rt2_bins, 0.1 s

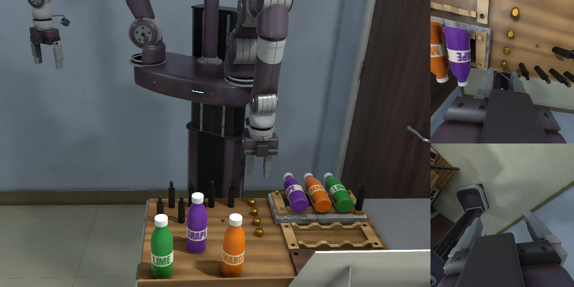R 214 -512 317, 0 0 -100, 0 -100 0, 94. L 260 336 132, -1 1 -100, 52 -86 -2, 38. Base. Camera 1273 692 752, -80 -40 -44, -46 89 4

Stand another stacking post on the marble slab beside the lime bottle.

0 128 128 128 128 128 128 0 133 114 126 128 128 128 153 128 128 128
